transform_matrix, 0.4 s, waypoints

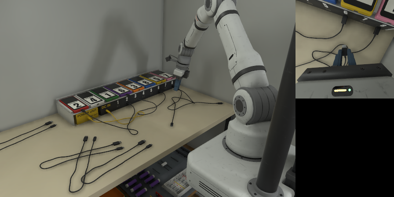R 615 -236 65, 17 8 -98, 41 -91 0, 15. Base. Camera -250 708 600, 69 -58 -43, -65 -76 0
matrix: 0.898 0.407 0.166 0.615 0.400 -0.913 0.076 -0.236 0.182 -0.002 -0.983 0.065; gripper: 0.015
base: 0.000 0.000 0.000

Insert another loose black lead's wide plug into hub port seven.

matrix: 0.976 0.124 0.180 0.663 0.122 -0.992 0.025 -0.256 0.182 -0.002 -0.983 0.041; gripper: 0.000
